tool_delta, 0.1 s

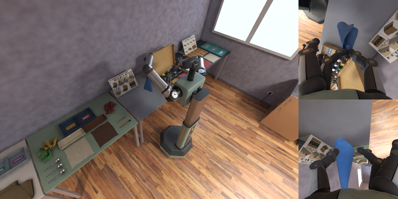R 200 1323 1469, -54 80 -25, 45 2 -90, 47, tips 0 -33 145, 23 102 129, 0 32 146, -23 103 129. L -32 1147 1395, 2 100 7, -91 -1 42, 0, tips 0 9 143, 23 -77 145, 0 -5 144, -23 -77 145. Base. Camera 1618, -1 76 65, 100 1 0

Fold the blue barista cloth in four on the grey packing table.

R497506507504497505502t500499500i500500500m500501500r500500500 L498501498499499485500t500484491i500500500m500524485r500500500
